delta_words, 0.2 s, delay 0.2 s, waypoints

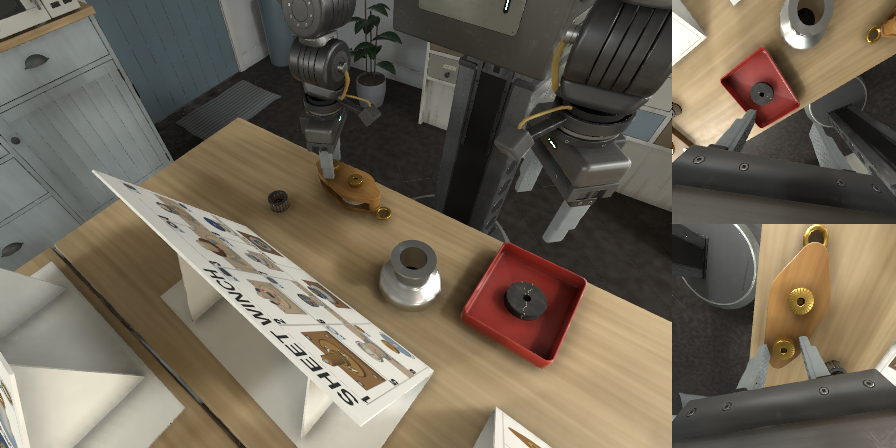R -47 487 549, 0 100 0, -24 0 -97, 42. L 233 373 314, 0 100 1, -9 -1 100, 76. Base. Camera 546, -6 78 63, 100 8 0

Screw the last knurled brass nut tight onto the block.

R right 0 ccw 50 L away 1 tipaway 0 B500500500
